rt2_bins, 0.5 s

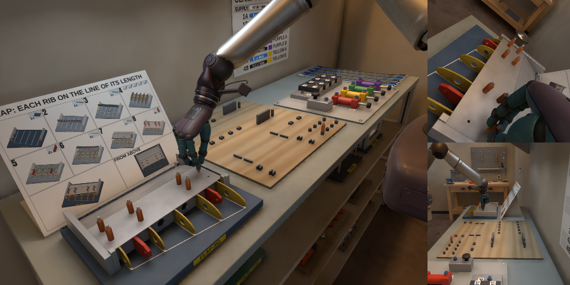R 532 199 90, -4 2 -100, -1 100 2, 3, tips 14 38 125, 24 55 126, 6 56 125, -10 42 61, -22 41 54. Base. Camera 76 590 444, 63 -62 -46, -72 -69 -7

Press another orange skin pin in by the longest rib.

0 128 128 125 128 128 128 255 129 131 127 128 127 127 128 128 128 127 129 125 127 129 127 128 128 128
